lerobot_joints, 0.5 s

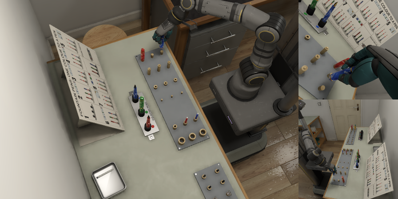R joints 16 -2 -35 105 31 56 -65, 375 -255 991, -1 -3 -100, 100 1 -1, 10, tips 12 27 104, 18 49 105, 3 51 106. Torso joints 432. Base. Camera 776 476 2148, -19 -39 -90, -92 38 3
{"j1.pos": 15.8, "j2.pos": -2.1, "j3.pos": -34.7, "j4.pos": 104.5, "j5.pos": 31.5, "j6.pos": 55.5, "j7.pos": -64.8, "grip.pos": 13, "thumb_x.pos": 12.4, "thumb_y.pos": 26.9, "thumb_z.pos": 104.3, "index_x.pos": 17.6, "index_y.pos": 49.1, "index_z.pos": 104.8, "middle_x.pos": 2.8, "middle_y.pos": 50.7, "middle_z.pos": 105.6, "t1.pos": 432.1, "forward.pos": 0.0, "left.pos": 0.0, "turn_left.pos": 0.0}

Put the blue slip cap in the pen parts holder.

{"j1.pos": 17.8, "j2.pos": 0.6, "j3.pos": -36.9, "j4.pos": 110.6, "j5.pos": 37.8, "j6.pos": 50.9, "j7.pos": -75.4, "grip.pos": 0, "thumb_x.pos": 12.8, "thumb_y.pos": 37.9, "thumb_z.pos": 101.1, "index_x.pos": 17.2, "index_y.pos": 42.9, "index_z.pos": 102.6, "middle_x.pos": 3.3, "middle_y.pos": 45.4, "middle_z.pos": 103.5, "t1.pos": 432.1, "forward.pos": 0.0, "left.pos": 0.0, "turn_left.pos": 0.0}
